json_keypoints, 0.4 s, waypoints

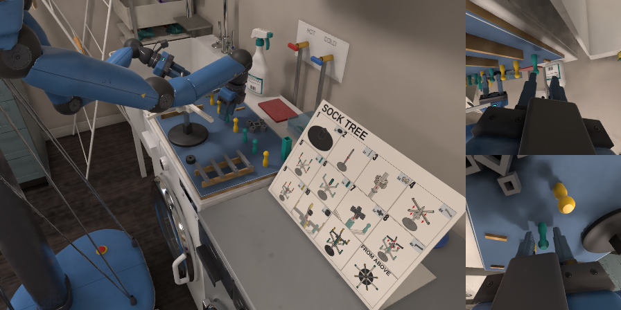R 642 17 895, -13 23 -96, -87 -49 0, 36. L 586 280 938, 76 -38 -53, 58 76 28, 26. Base. Camera 174 -983 1570, 35 71 -62, 90 -44 0
{"right": {"points": [657.5, -10.2, 1011.1, 666.2, 31.0, 895.3, 617.4, 3.7, 895.4]}, "left": {"points": [494.7, 326.0, 1001.6, 599.1, 297.7, 944.6, 572.2, 262.4, 931.6]}, "base": [0.0, 0.0, 0.000]}

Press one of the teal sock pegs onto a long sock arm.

{"right": {"points": [656.2, -10.8, 999.1, 651.6, 22.7, 883.4, 631.9, 11.9, 883.2]}, "left": {"points": [494.3, 326.0, 1001.9, 598.7, 297.6, 945.0, 571.7, 262.3, 932.0]}, "base": [0.0, -0.1, -0.001]}
